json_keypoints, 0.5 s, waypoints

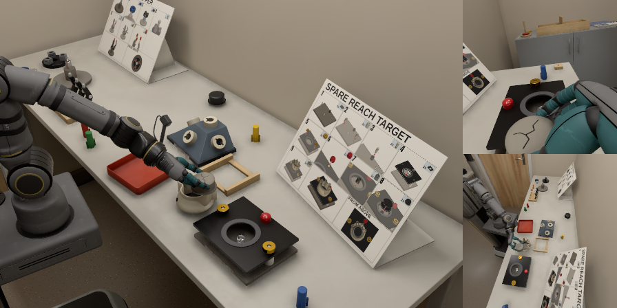R 414 -245 125, 77 -17 -61, -22 -98 0, 34, tips 13 6 105, 13 69 105, 6 37 53. Base. Camera -2 -1106 870, 41 71 -58, 86 -51 -1
{"arm": {"points": [321.4, -224.5, 198.2, 419.8, -219.0, 124.6, 408.0, -271.7, 124.8], "thumb": [12.6, 6.3, 104.6], "index": [13.1, 68.9, 105.3], "middle": [5.6, 37.0, 53.2]}, "base": [0.0, 0.0, 0.000]}

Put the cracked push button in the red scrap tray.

{"arm": {"points": [310.8, -65.2, 197.7, 404.7, -85.8, 123.3, 388.8, -121.6, 123.4], "thumb": [14.1, 21.3, 103.6], "index": [13.7, 55.1, 103.5], "middle": [5.6, 38.0, 52.2]}}
